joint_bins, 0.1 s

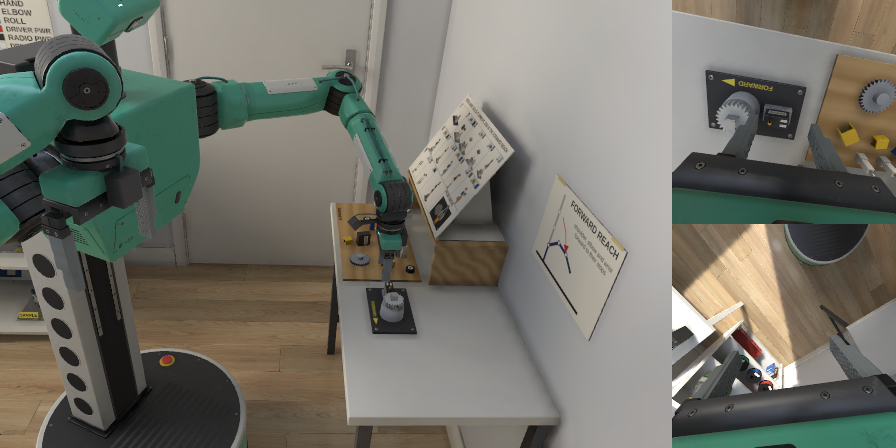R joints 134 69 -93 116 -58 116 -126, 399 -360 524, 1 -1 -100, 0 100 -1, 110. L joints 91 56 -112 103 85 -69 73, 562 327 100, 1 0 -100, -43 90 0, 63. Torso joints 588. Base. Camera 822 -742 903, -30 79 -53, 92 39 6

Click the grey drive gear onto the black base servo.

128 128 128 128 128 128 128 255 128 141 126 135 124 129 122 146 128 128 128 128
